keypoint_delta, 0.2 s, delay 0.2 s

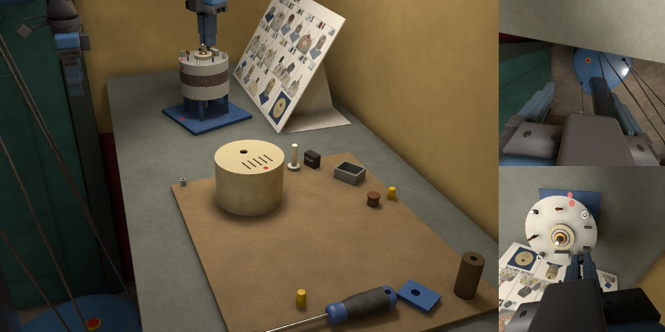R -106 373 1238, -1 100 0, -76 -1 65, 9. L -404 430 1102, 0 100 0, 28 0 -96, 94. Base. Camera 1406, 0 51 86, 100 1 0

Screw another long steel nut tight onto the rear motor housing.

R500505500493499506507499494 L500500500 B500500500
